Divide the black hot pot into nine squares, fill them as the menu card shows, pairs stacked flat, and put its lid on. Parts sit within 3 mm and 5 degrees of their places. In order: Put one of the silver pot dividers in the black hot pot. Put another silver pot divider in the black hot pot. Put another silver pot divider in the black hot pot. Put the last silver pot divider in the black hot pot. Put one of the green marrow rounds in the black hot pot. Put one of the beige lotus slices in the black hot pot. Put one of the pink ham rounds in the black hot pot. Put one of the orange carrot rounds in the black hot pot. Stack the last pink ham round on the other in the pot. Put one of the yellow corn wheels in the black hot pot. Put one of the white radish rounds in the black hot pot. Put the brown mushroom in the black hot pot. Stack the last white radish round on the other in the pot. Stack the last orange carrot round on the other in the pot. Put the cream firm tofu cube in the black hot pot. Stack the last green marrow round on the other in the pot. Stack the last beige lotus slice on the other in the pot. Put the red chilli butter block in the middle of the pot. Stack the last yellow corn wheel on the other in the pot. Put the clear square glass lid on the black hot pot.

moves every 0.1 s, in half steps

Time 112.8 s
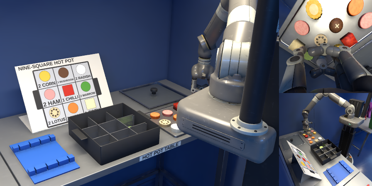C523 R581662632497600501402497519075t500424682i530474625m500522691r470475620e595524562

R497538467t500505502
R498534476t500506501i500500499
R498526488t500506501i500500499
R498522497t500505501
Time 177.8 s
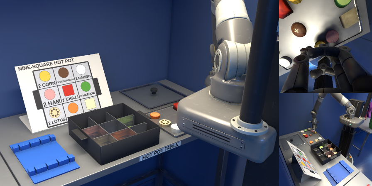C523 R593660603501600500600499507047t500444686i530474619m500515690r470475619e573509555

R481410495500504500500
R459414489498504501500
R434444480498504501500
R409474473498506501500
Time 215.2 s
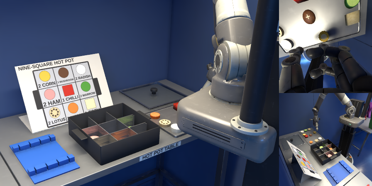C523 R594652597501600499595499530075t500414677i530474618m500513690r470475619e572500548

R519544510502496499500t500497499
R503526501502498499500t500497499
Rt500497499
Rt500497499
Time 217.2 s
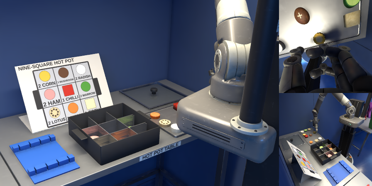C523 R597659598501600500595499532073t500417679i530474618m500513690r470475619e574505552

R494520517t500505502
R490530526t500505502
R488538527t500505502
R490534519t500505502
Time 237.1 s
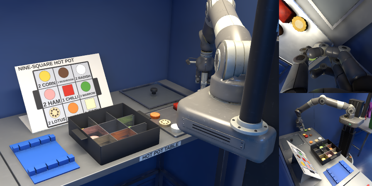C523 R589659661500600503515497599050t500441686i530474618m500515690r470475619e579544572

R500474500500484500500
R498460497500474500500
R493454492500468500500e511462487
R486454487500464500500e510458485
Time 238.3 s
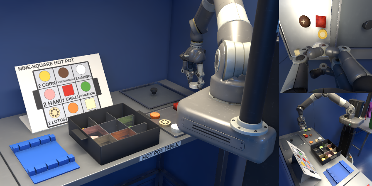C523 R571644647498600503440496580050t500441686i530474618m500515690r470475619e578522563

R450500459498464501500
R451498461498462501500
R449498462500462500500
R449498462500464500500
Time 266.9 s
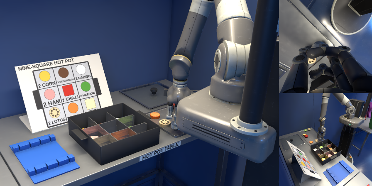C523 R546665570500600500479500402050t500439686i530474618m500512690r470474618e570503550

R499460498
R500470500
R500484500
hold
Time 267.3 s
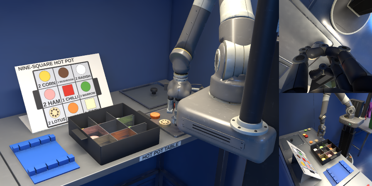C523 R546659569500600500479500402050t500439686i530474618m500512690r470474618e575499546

hold
hold
R498480501
R495458503
R476440507499498498500
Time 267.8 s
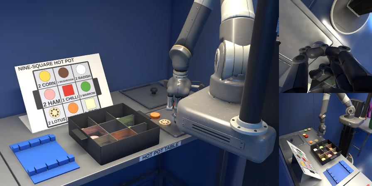C523 R545655570499600500479500402050t500439686i530474618m500512690r470474618e577496543

R452432509
R424452513500498500500
R406480516500496500500
R397496521
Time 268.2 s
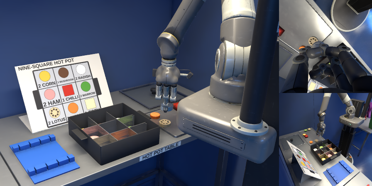C523 R530645572500600500481500402050t500439686i530474618m500512690r470474618e574493540

R396500524498498501500
R401500519
R401500516501498502500
R400500517
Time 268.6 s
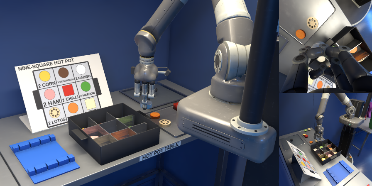C523 R508645577500600499483499402050t500439686i530474618m500512690r470474618e563500546

R398500518501498502500
R400500517500496500500e447538520
R406504516e449540519
R432514510503498501500e459534514
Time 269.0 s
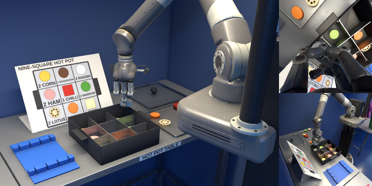C523 R486645581500600499485499401050t500439686i530474618m500512690r470474618e550508551

R465522503e475524509
R489514501e490512506
Re498502501
hold
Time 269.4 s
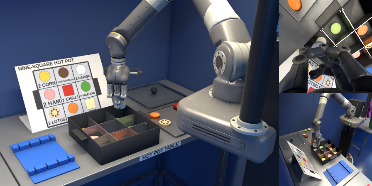C523 R481648582500600500485500401050t500439686i530474618m500512690r470474618e547512552

hold
R500500500
hold
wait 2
R501516497
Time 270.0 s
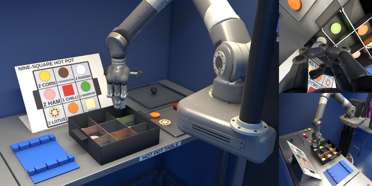C523 R481648582500600500485500401050t500439686i530474618m500512690r470474618e547512552

R500534496
R500550496
R501556497
R503550496
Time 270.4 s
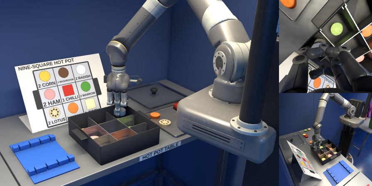C523 R481658581500600500485500401050t500439686i530474618m500512690r470474618e544517555

R502538499
R500526500
R500518500
R500508500
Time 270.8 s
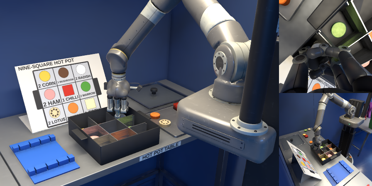C523 R481665581500600500485500401050t500439686i530474618m500512690r470474618e542521557

hold
hold
Rt500496499m500501500
hold
Rt500496499m500501500
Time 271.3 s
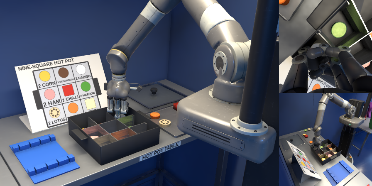C523 R481665581500600500485500401051t500436685i530474618m500511689r470474618e542522557

Rt500496499
Rt500496499
Rt500496499
Rt500496499
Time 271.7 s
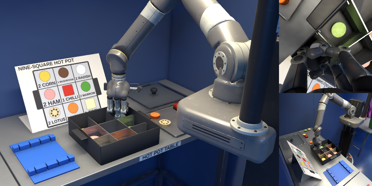C523 R481665581500600500485500401052t500433684i530474618m500508689r470474618e542522557

Rt500496499
Rt500496499
Rt500496499m500505501
Rt500496499
hold
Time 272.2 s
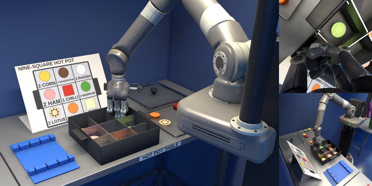C523 R481665580500600500485500401053t500432684i530474618m500508689r470474618e542522557

R501498502t500498499
R503490501
R502478499
R500458500
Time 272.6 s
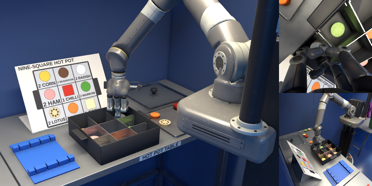C523 R481663580500600500485500401053t500432684i530474618m500509689r470474618e542520556

R499438503500502500500
R500432500500512500500
R502438499500524500500t500497499
R508454507499530498500
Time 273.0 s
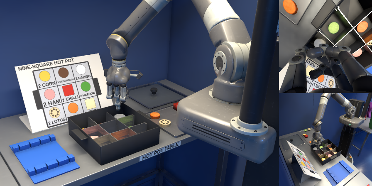C523 R482648580500600501473500404056t500429683i530474618m500509689r470474618e546511551

R516472516497534499500t500497499
R528486530498536501500t500497499
R539496540500536500500t500497499
R542500543500534500500t500497499
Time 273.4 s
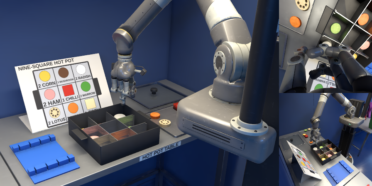C523 R488646587500600500448500414059t500426682i530474618m500509689r470474618e549508550

R541504541498534501500t500497499
R541504541500536500500t500497499
R541502541500536500500t500497499
R540502542500536500500t500497499
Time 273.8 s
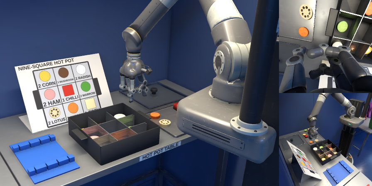C523 R498646596499600500427499432063t500423681i530474618m500509689r470474618e553509552

R539502540500534500500t500497499
R540502542500534500500t500497499
R540502542500536500500t500497499
R539504540500536500500t500497499
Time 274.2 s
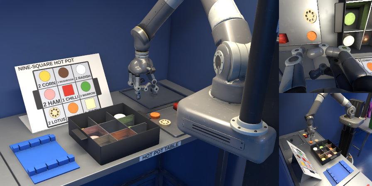C523 R506647605499600499411499454065t500420680i530474618m500509689r470474618e556510554

R538506538500534500500t500497499
R536510535500534500500t500497499
R533514534501536502500t500497499
R526520526501536502500t500497499
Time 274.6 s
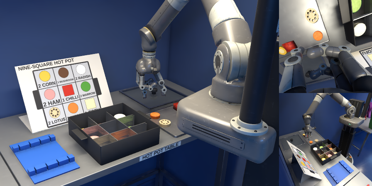C523 R514650613498600500402498480068t500417679i530474618m500509689r470474618e559512556

R522526520500534500500t500497499
R515530514500534500500t500497499
R509532508502534499500t500497499
R506528503502526499500t500497499
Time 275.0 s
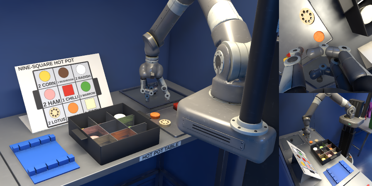C523 R517656616499600500400499505071t500414678i530474618m500509689r470474618e557516558

R504520503501516502500t500497499
R500510500501508502500t500497499
Rt500497499
Rt500497499
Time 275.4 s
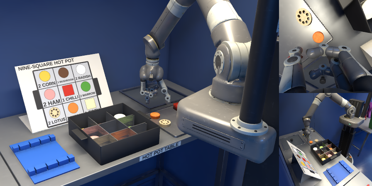C523 R517658616498600500401498511074t500411677i530474618m500509689r470474618e557518559

R500500500t500497499
Rt500499499
Rt500499499
hold
Rt500502501
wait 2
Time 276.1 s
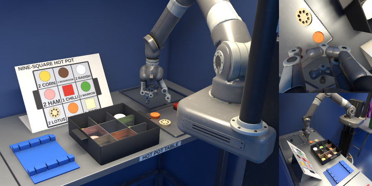C523 R517658616498600501401498510074t500411677i530474618m500509689r470474618e557518559

Rt500503501
Rt500503501
hold
Rt500502501
Rt500502501
Rt500502501
Rt500503501
R501502497t500505502
R500510488
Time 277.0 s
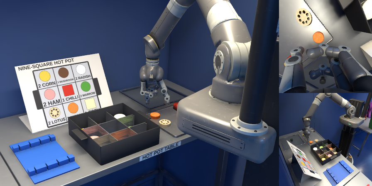C523 R517659616498600501401498510069t500417679i530474618m500509689r470474618e557518559

R499520478t500504502
R498530469t500505502
R499538466t500505502
R500536475t500505501
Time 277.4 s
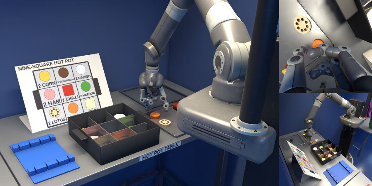C523 R517666609498600500401498510064t500422681i530474618m500509689r470474618e555519559

R498528488t500505501
R500524496t500505501
R501522497t500504501
R500512500t500504501
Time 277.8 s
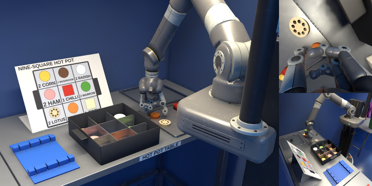C523 R517671608498600500401498510059t500427682i530474618m500509689r470474618e553522561

Rt500504501
Rt500504501
Rt500504501
Rt500504501
Rt500504501
Rt500504501
Rt500504501
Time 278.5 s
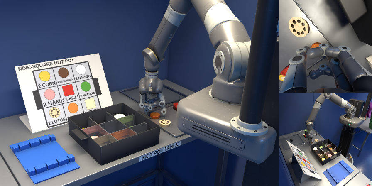C523 R517671608498600501401498510053t500433684i530474618m500509689r470474618e553522561

Rt500504501
Rt500504501
Rt500504501
Rt500504501
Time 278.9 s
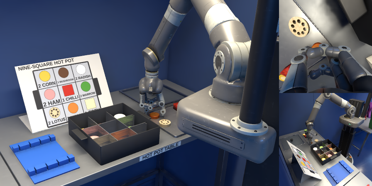C523 R517671608498600501401498510048t500438685i530474618m500509689r470474618e553522561

Rt500504501
Rt500504501
Rt500504501
Rt500504501
hold
Rm500502500
R500502500m500501500
hold
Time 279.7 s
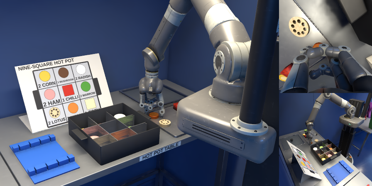C523 R517671608498600501401498510044t500442686i530474618m500510689r470474618e553522561

Rm500503501
R502498499
R502482499
R500462500
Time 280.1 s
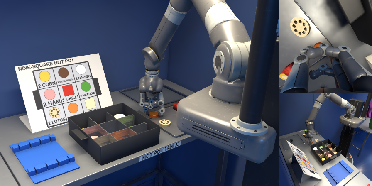C523 R517668608498600501401498510046t500443687i530474618m500513690r470474618e554521560

R501436497t500502500e519458480
R499418494499502498500
R489408481t500502500
R480412461t500502500
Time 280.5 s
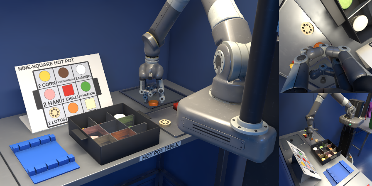C523 R516651605498600501401498511046t500445687i530474618m500514690r470474618e556510554

R468440435
R462472416499502498500
R457492407
R456498405498502501500m500498500
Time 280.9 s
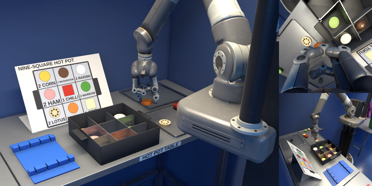C523 R507645587499600501401499512046t500445687i530474618m500514690r470474618e552499543

R458500400498502501500
R458502400
R458502400499502498500
R458502400
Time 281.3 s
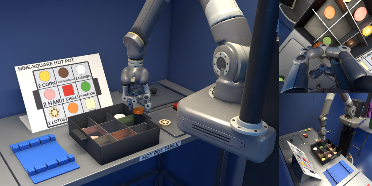C523 R498645565499600501401499514045t500445686i530474618m500513690r470474618e544494534

R458498400
R460498401
R459498403
R460504408500502500500
